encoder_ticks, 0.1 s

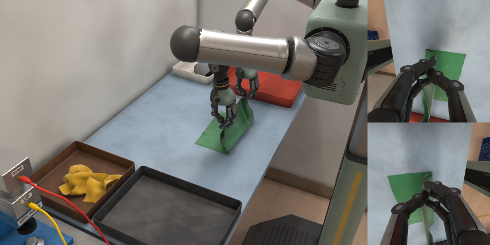R joints 102 30 -116 125 -68 6 4, 360 -123 129, -16 1 -99, -99 3 16, 0, tips 0 -9 145, 23 -1 145, 0 9 147, -23 -3 145. L joints 100 28 -113 123 -70 7 1, 369 109 131, -16 1 -99, 99 -2 -16, 0, tips 0 6 144, 23 6 144, 0 -11 148, -23 2 145. Torso joints 779. Base. Camera -25 1227 933, 37 -74 -56, -89 -45 0
3203,2393,734,3472,1280,2119,2090,0,0,-9,145,23,-1,145,0,9,147,-23,-3,145,3182,2366,768,3442,1249,2124,2063,0,0,6,144,23,6,144,0,-11,148,-23,2,145,779,0,0,2048

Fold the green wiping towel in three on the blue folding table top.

3203,2393,734,3472,1280,2119,2090,0,0,2,139,23,-2,144,0,0,144,-23,-5,143,3182,2366,767,3442,1249,2124,2063,0,0,-4,140,23,6,144,0,0,144,-23,4,144,779,0,0,2048
